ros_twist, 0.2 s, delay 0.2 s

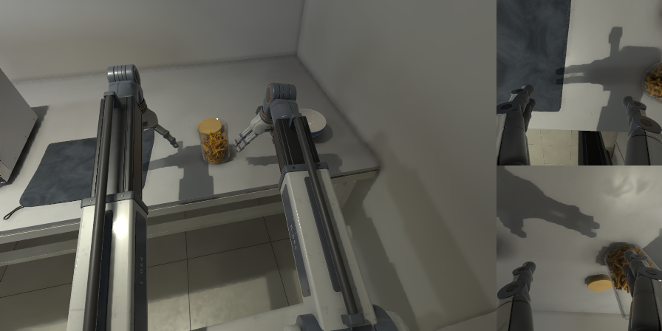R 663 -178 90, 39 15 -91, -36 93 0, 126, tips 0 -75 146, 12 74 147, -12 74 147. L 684 170 98, 0 0 -100, 0 -100 0, 126, tips 0 75 145, 12 -74 147, -12 -74 147. Camera 39 -17 666, 65 -14 -74, -21 -98 0

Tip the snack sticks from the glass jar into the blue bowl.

right_twist: {linear: {x: -0.028, y: 0.062, z: -0.004}, angular: {x: 0.27, y: -0.51, z: 0.38}}
right_gripper: {position: 0.126}
right_thumb: {thumb_x: 0.000, thumb_y: 0.000, thumb_z: 0.000}
right_index: {index_x: 0.000, index_y: 0.000, index_z: 0.000}
right_middle: {middle_x: 0.000, middle_y: 0.000, middle_z: 0.000}
left_twist: {linear: {x: 0.000, y: 0.000, z: 0.000}, angular: {x: 0.00, y: 0.00, z: 0.00}}
left_gripper: {position: 0.126}
left_thumb: {thumb_x: 0.000, thumb_y: 0.000, thumb_z: 0.000}
left_index: {index_x: 0.000, index_y: 0.000, index_z: 0.000}
left_middle: {middle_x: 0.000, middle_y: 0.000, middle_z: 0.000}
